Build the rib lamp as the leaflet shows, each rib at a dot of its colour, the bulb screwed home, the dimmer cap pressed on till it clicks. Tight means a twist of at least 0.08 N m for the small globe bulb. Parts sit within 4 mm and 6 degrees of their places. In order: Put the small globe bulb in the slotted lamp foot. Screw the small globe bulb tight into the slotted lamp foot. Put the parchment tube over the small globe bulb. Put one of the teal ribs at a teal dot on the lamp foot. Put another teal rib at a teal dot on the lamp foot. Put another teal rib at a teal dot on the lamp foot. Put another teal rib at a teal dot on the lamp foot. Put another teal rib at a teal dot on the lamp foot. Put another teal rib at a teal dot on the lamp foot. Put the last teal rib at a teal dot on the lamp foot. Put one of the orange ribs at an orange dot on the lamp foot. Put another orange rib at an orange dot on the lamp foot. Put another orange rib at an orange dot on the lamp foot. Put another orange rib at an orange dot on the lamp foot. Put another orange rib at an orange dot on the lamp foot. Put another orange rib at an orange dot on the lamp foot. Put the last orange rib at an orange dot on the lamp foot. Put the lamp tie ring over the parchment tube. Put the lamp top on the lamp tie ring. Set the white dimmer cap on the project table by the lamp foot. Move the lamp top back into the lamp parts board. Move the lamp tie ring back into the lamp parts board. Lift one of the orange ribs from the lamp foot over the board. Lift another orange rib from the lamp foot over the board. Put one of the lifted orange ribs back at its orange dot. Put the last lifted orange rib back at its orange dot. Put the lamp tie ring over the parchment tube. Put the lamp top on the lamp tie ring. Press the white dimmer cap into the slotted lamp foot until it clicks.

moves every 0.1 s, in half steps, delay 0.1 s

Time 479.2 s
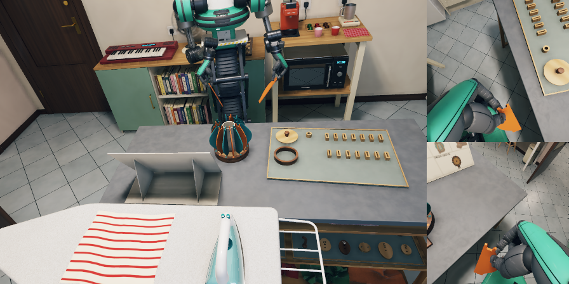C539 R472692605536591479407533484000t516540623i516554624m507545563r490543556l478541551e448681689 L555694603449582473416446495000t516459624i517446625m506455563r490457556l478458551e568679690

R499532524502526480500e485504530 L420498518501498499500e538488483
R499542524502524480500e483504536 L421500519503498497500e577472466
R501550520501518484500e487502540 L424502522504498498500e581462450
R502556513501512490500e490500537 L427506522504498498500e558464445
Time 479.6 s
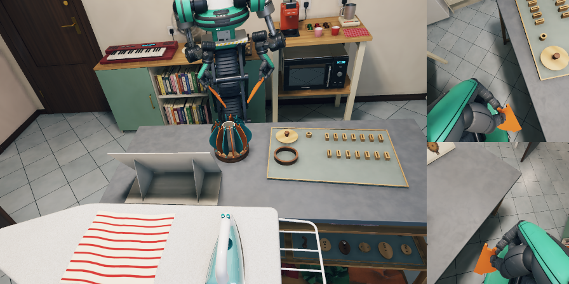C539 R472699609543587474410544498000t516540623i516554624m507545563r490543556l478541551e446681694 L541693606452584473414449493000t516459624i517446625m506455563r490457556l478458551e575677687

R500560506500506494500e474500522 L430518519503498500500e516482460
R499562501e452500507 L437532514503498500500e484502482
R497562503e440500496 L451552511e477512503
R497560503e440498490 L469566506e488510516
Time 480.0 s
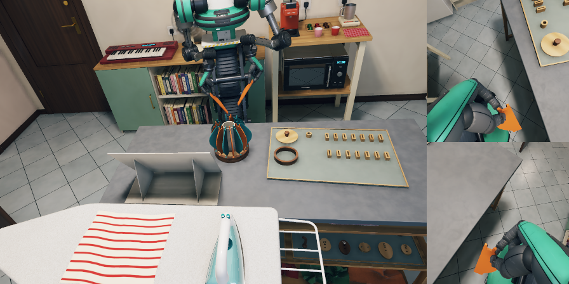C539 R472713610544585473412547502000t516540623i516554624m507545563r490543556l478541551e437681698 L526700610454585474414450490000t516459624i517446625m506455563r490457556l478458551e579674679

R499560501500502500500e444494486 L486576503501500501500e496506521
R500560500e460494490 L497576500e502504521
R500560500e480496498 L503578500e503504520
R500560503t502507498 L501578501e500504517
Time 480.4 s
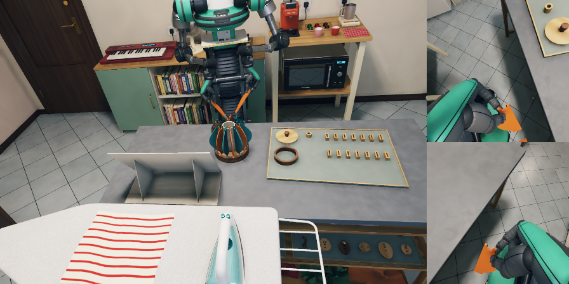C539 R472724610544585472412547502000t516540623i516554624m507545563r490543556l478541551e430681696 L524714610453585474414450490000t516459624i517446625m506455563r490457556l478458551e578675682

R499560501 L500578500
R499560501 L500578500
R500560500 L500578500
R500560500 L500576500
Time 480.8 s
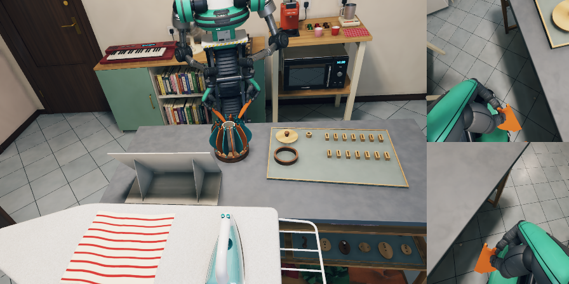C539 R472739611544585472412547502000t516540623i516554624m507545563r490543556l478541551e430681697 L525733610453585474414450490000t516459624i517446625m506455563r490457556l478458551e577676686

R499558501e491498489 L500576500e489504503
R499558501e481498479 L500576500e487504499
R497554500e487498482 L500572500e486504498
R500548500 L500564500e486506498
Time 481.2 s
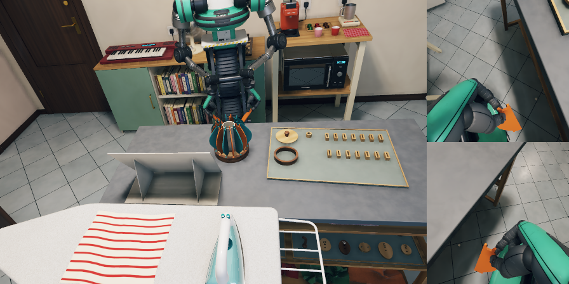C539 R472751610544585472412547502000t516540623i516554624m507545563r490543556l478541551e428680694 L525749610453585474414450490000t516459624i517446625m506455563r490457556l478458551e574677686

R499528501 L500538500e490502499
R501510501
R500500500
hold
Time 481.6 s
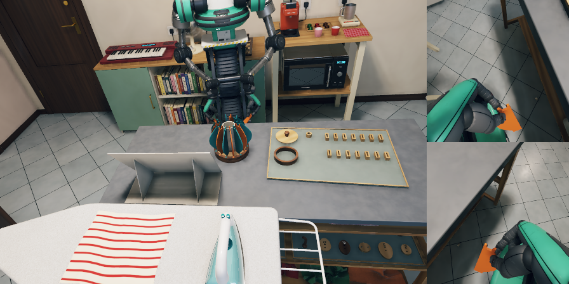C539 R472755611544585472412547502000t516540623i516554624m507545563r490543556l478541551e429680693 L524753610453585474414450490000t516459624i517446625m506455563r490457556l478458551e573677686

hold
R500502500 L500504500
R500508500e499510501 L500510500e500510500
R500516500e499520501 L500516500e503520500
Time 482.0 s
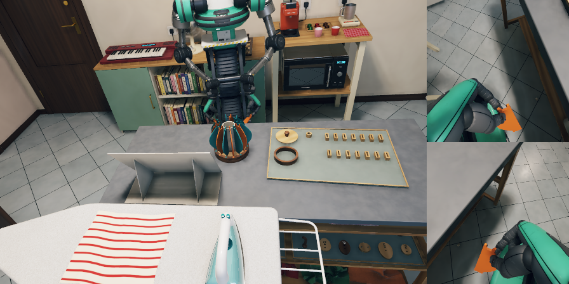C539 R472755611544585472412547502000t516540623i516554624m507545563r490543556l478541551e429681693 L525754610453585474414450490000t516459624i517446625m506455563r490457556l478458551e573678686

R500524500e499528501 L500522500e503528500
R500528500e497532500 L500528500e503532500
R501534501501500499500e497538500 L500536500e503538500
R501542501e497544500 L500542500e503544500
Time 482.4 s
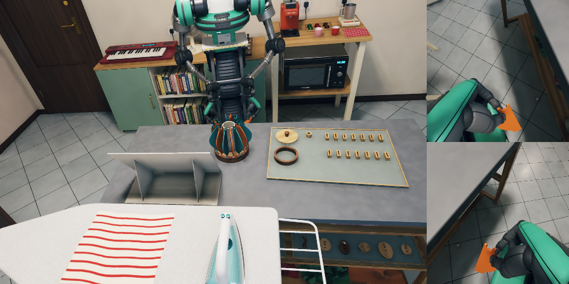C539 R472762611545585473412547502000t516540623i516554624m507545563r490543556l478541551e429687693 L525761610453585474414450490000t516459624i517446625m506455563r490457556l478458551e573684685

R500548500e500546500 L500546500e500548500
R500552500e501546499 L500552500e499548499
R500550500e500546500 L500550500e500546500
R500546500e500546500 L500546500e501546499
